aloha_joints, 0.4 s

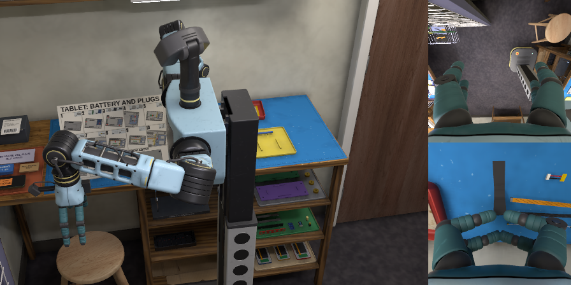R joints 4 112 -116 86 43 32 37, -63 -659 896, 1 -5 -100, 100 9 0, 9, tips 19 -12 109, 19 13 109, -19 6 107, -19 -5 107. L joints -1 121 20 96 123 -103 106, 387 409 1290, 0 0 -100, 0 -100 0, 112, tips 19 66 131, 19 -66 131, -19 -66 131, -19 66 131. Torso joints 789. Base. Camera 207 1409 2227, -13 -80 -59, -99 16 1
[-0.014, 2.104, 0.354, 1.677, 2.155, -1.803, 1.849, 1.00, 0.019, 0.066, 0.131, 0.019, -0.066, 0.131, -0.019, -0.066, 0.131, -0.019, 0.066, 0.131, 0.064, 1.958, -2.026, 1.501, 0.752, 0.562, 0.647, 0.08, 0.019, -0.012, 0.109, 0.019, 0.013, 0.109, -0.019, 0.006, 0.107, -0.019, -0.005, 0.107, 0.789, 0.000, 0.000, 0.000]

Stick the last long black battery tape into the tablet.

[-0.014, 2.104, 0.354, 1.677, 2.155, -1.803, 1.848, 1.00, 0.019, 0.066, 0.131, 0.019, -0.066, 0.131, -0.019, -0.066, 0.131, -0.019, 0.066, 0.131, 0.053, 2.012, -2.015, 1.563, 0.742, 0.556, 0.635, 0.00, 0.019, -0.006, 0.105, 0.019, 0.004, 0.103, -0.019, 0.000, 0.103, -0.019, 0.001, 0.103, 0.789, 0.000, 0.000, 0.000]
